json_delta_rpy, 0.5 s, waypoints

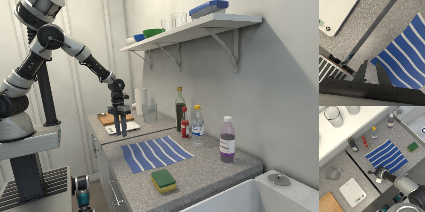R 70 475 71, 0 0 -100, 86 52 0, 34. Camera 1058 249 438, -88 42 -22, 44 89 -7

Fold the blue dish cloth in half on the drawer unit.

{"arm": {"position": {"x": 4.4, "y": -12.1, "z": -63.5}, "rotation": {"roll": 0.0, "pitch": 0.0, "yaw": 2.9}}}
